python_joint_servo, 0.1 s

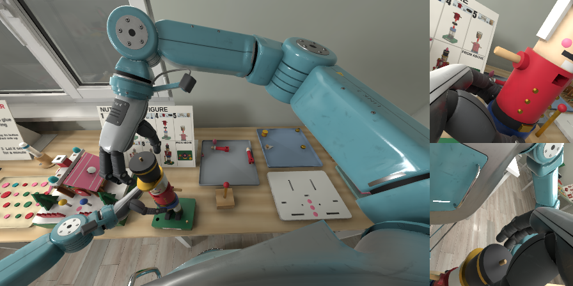R joints 100 7 -82 87 128 -79 -57, 320 78 367, -1 0 -100, -74 67 0, 68, tips 15 5 124, 24 88 125, 6 88 126. L joints 18 60 -56 116 135 -15 -16, 325 85 155, -26 -91 -34, -96 27 1, 48, tips 16 -13 124, 24 -76 126, 7 -76 126. Torso joints 419. Base. Head -16 48. Camera 112 -22 624, 64 -18 -74, -28 -96 0
right.servo_j([1.752, 0.117, -1.423, 1.519, 2.230, -1.373, -0.986])
right.gripper.move(0.068)
right.move_thumb(0.015, 0.005, 0.124)
right.move_index(0.024, 0.088, 0.125)
right.move_middle(0.006, 0.088, 0.126)
left.servo_j([0.311, 1.040, -0.982, 2.025, 2.352, -0.255, -0.284])
left.gripper.move(0.048)
left.move_thumb(0.016, -0.013, 0.124)
left.move_index(0.024, -0.076, 0.126)
left.move_middle(0.007, -0.076, 0.126)
torso.move(0.419)
base.move(0.000, 0.000, 0.000)
head.move(-0.279, 0.839)

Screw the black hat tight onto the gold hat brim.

right.servo_j([1.722, -0.017, -1.391, 1.333, 2.261, -1.625, -1.312])
right.gripper.move(0.060)
right.move_thumb(0.015, 0.011, 0.124)
right.move_index(0.024, 0.082, 0.125)
right.move_middle(0.006, 0.083, 0.125)
left.servo_j([0.307, 1.035, -0.981, 2.018, 2.352, -0.258, -0.288])
left.gripper.move(0.033)
left.move_thumb(0.018, -0.037, 0.120)
left.move_index(0.023, -0.064, 0.124)
left.move_middle(0.006, -0.065, 0.123)
torso.move(0.421)
